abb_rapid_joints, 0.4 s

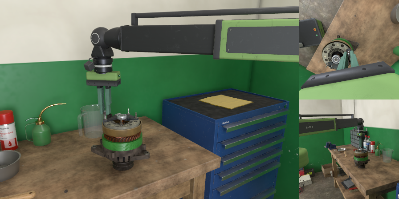R joints 15 266 0 -90 72, 810 -197 228, 0 0 -100, 100 7 0, 11. Torso joints 864. Camera 471 565 493, 21 -94 -26, -97 -22 1
MoveAbsJ [14.5,265.8,-0.1,-90.1,71.6], vmax, fine, tool0;
g_MoveTo 11.2;
Set_torso [864.2];

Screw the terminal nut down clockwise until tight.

MoveAbsJ [14.4,263.7,0.0,-89.9,131.8], vmax, fine, tool0;
g_MoveTo 0.3;
Set_torso [865.2];
